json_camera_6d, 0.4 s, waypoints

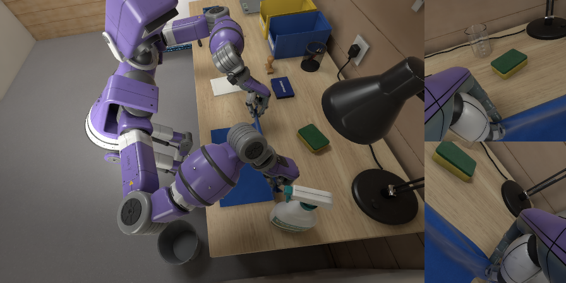R 183 122 591, 4 72 69, 99 -9 5, 0, tips 16 39 123, 16 55 124, 7 45 63, -10 43 56. L 157 -97 728, 4 79 62, -99 9 -5, 0, tips 15 -38 123, 16 -55 124, 6 -45 63, -10 -43 56. Camera 672, -10 -52 -85
{"right": {"position": [0.183, 0.122, 0.591], "rotation": [-0.098, -0.686, 0.721, 0.994, -0.095, 0.046], "gripper": 0.000, "thumb": [0.016, 0.039, 0.123], "index": [0.016, 0.055, 0.124], "middle": [0.007, 0.045, 0.063], "ring": [-0.010, 0.043, 0.056]}, "left": {"position": [0.157, -0.097, 0.728], "rotation": [0.095, 0.612, -0.785, -0.995, 0.090, -0.050], "gripper": 0.000, "thumb": [0.015, -0.038, 0.123], "index": [0.016, -0.055, 0.124], "middle": [0.006, -0.045, 0.063], "ring": [-0.010, -0.043, 0.056]}}

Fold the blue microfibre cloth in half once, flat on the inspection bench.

{"right": {"position": [0.114, 0.140, 0.610], "rotation": [-0.129, -0.686, 0.716, 0.989, -0.035, 0.144], "gripper": 0.000, "thumb": [0.017, 0.050, 0.119], "index": [0.018, 0.043, 0.119], "middle": [0.006, 0.045, 0.063], "ring": [-0.010, 0.042, 0.056]}, "left": {"position": [0.088, -0.078, 0.745], "rotation": [0.127, 0.610, -0.782, -0.990, 0.025, -0.142], "gripper": 0.000, "thumb": [0.016, -0.052, 0.118], "index": [0.019, -0.042, 0.119], "middle": [0.006, -0.045, 0.063], "ring": [-0.010, -0.043, 0.056]}}
